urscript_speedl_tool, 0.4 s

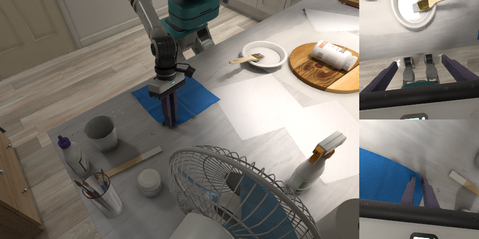R -57 639 531, 2 96 -28, -59 -21 -78, 20. L 228 436 1044, 0 100 0, -79 0 -62, 128. Camera 658, -3 77 64, 100 4 0

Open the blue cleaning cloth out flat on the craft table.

speedl(in_tool([0.004, 0.025, 0.003, 0.00, 0.00, 0.00]), a=5) # right
rq_move(204) # right
speedl(in_tool([0.000, 0.000, 0.000, 0.00, 0.00, 0.00]), a=5) # left
rq_move(0) # left
